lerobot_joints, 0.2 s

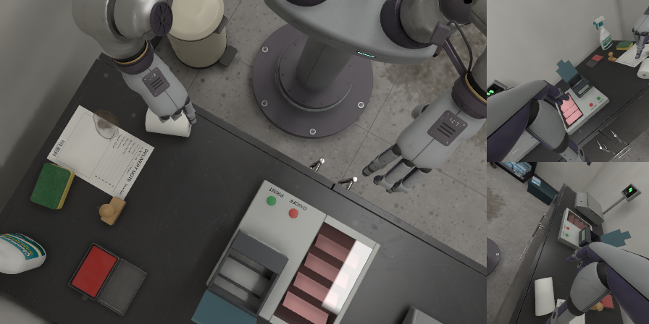R joints -5 18 76 2 68 -65, 502 -289 1072, 4 -19 -98, 45 88 -15, 72, tips 17 -12 136, 28 115 137, 5 37 99, -11 30 88. L joints -40 7 91 -33 62 30, 448 118 1202, 0 0 -100, -97 24 0, 106, tips 17 12 136, 28 -115 137, 6 -116 138, -18 -116 134. Camera 631 -78 1888, -9 -3 -100, -38 92 0
{"right_j1.pos": -4.7, "right_j2.pos": 17.9, "right_j3.pos": 76.4, "right_j4.pos": 2.0, "right_j5.pos": 68.0, "right_j6.pos": -64.5, "right_grip.pos": 68, "right_thumb_x.pos": 16.6, "right_thumb_y.pos": -12.4, "right_thumb_z.pos": 135.6, "right_index_x.pos": 28.4, "right_index_y.pos": 114.7, "right_index_z.pos": 137.3, "right_middle_x.pos": 5.5, "right_middle_y.pos": 36.6, "right_middle_z.pos": 98.9, "right_ring_x.pos": -10.9, "right_ring_y.pos": 30.4, "right_ring_z.pos": 88.0, "left_j1.pos": -39.9, "left_j2.pos": 7.1, "left_j3.pos": 90.7, "left_j4.pos": -32.9, "left_j5.pos": 62.2, "left_j6.pos": 30.1, "left_grip.pos": 100, "left_thumb_x.pos": 16.5, "left_thumb_y.pos": 12.1, "left_thumb_z.pos": 135.8, "left_index_x.pos": 28.4, "left_index_y.pos": -114.9, "left_index_z.pos": 137.3, "left_middle_x.pos": 5.5, "left_middle_y.pos": -115.6, "left_middle_z.pos": 137.8, "left_ring_x.pos": -17.6, "left_ring_y.pos": -116.0, "left_ring_z.pos": 133.8}

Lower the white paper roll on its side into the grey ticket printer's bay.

{"right_j1.pos": -1.7, "right_j2.pos": 19.4, "right_j3.pos": 75.3, "right_j4.pos": 7.4, "right_j5.pos": 68.9, "right_j6.pos": -77.3, "right_grip.pos": 68, "right_thumb_x.pos": 16.4, "right_thumb_y.pos": -12.0, "right_thumb_z.pos": 135.8, "right_index_x.pos": 28.4, "right_index_y.pos": 114.7, "right_index_z.pos": 137.3, "right_middle_x.pos": 5.5, "right_middle_y.pos": 36.6, "right_middle_z.pos": 98.8, "right_ring_x.pos": -11.0, "right_ring_y.pos": 30.4, "right_ring_z.pos": 87.8, "left_j1.pos": -39.9, "left_j2.pos": 7.1, "left_j3.pos": 90.7, "left_j4.pos": -32.9, "left_j5.pos": 62.2, "left_j6.pos": 30.0, "left_grip.pos": 100, "left_thumb_x.pos": 16.5, "left_thumb_y.pos": 12.1, "left_thumb_z.pos": 135.8, "left_index_x.pos": 28.4, "left_index_y.pos": -114.9, "left_index_z.pos": 137.3, "left_middle_x.pos": 5.5, "left_middle_y.pos": -115.6, "left_middle_z.pos": 137.8, "left_ring_x.pos": -17.6, "left_ring_y.pos": -116.0, "left_ring_z.pos": 133.8}
